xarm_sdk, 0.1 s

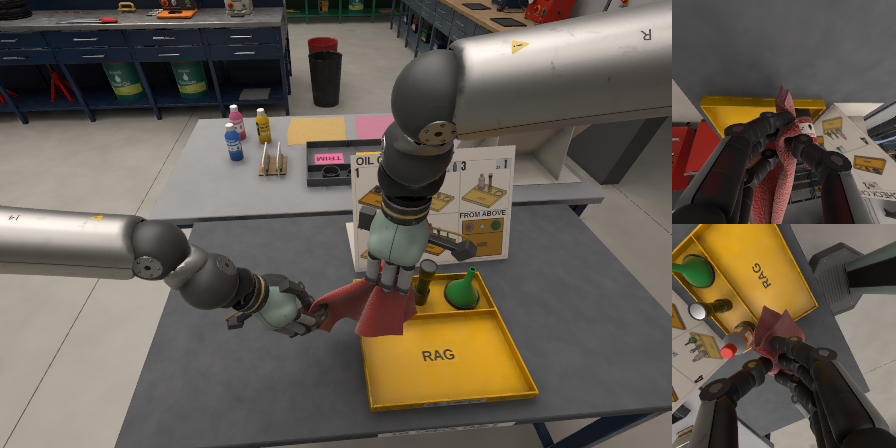R 453 -42 263, -1 0 -100, -95 31 1, 2, tips 0 -20 143, 23 -6 144, 0 0 146, -23 -6 144. L 462 89 137, 33 -52 -79, 93 33 17, 2, tips 0 8 145, 23 0 145, 0 -12 148, -23 2 145. Base. Camera 137 11 677, 72 8 -69, 11 -99 0
right.set_servo_cartesian([452.6, -42.1, 263.2, 179.7, -0.2, -107.9])
right.set_gripper_position(14)
right.move_thumb(0.0, -19.9, 143.3)
right.move_index(23.0, -6.1, 143.7)
right.move_middle(0.0, -0.1, 146.1)
right.move_ring(-23.0, -5.9, 143.7)
left.set_servo_cartesian([461.7, 88.7, 136.5, 167.5, 36.4, 102.1])
left.set_gripper_position(15)
left.move_thumb(0.0, 8.4, 145.4)
left.move_index(23.0, 0.5, 144.7)
left.move_middle(0.0, -11.6, 148.4)
left.move_ring(-23.0, 1.8, 144.8)
base.move(0.0, 0.0, 0.0)

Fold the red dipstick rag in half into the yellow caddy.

right.set_servo_cartesian([458.2, -72.3, 249.7, 179.6, -0.3, -102.4])
right.set_gripper_position(0)
right.move_thumb(0.0, -13.5, 141.3)
right.move_index(23.0, -5.6, 143.3)
right.move_middle(0.0, -6.1, 143.5)
right.move_ring(-23.0, -6.6, 143.3)
left.set_servo_cartesian([456.5, 80.3, 152.2, 170.3, 29.2, 102.3])
left.set_gripper_position(0)
left.move_thumb(0.0, -5.7, 138.6)
left.move_index(23.0, 2.0, 143.9)
left.move_middle(0.0, 2.1, 143.7)
left.move_ring(-23.0, 3.6, 143.8)
base.move(0.0, -0.1, 0.0)
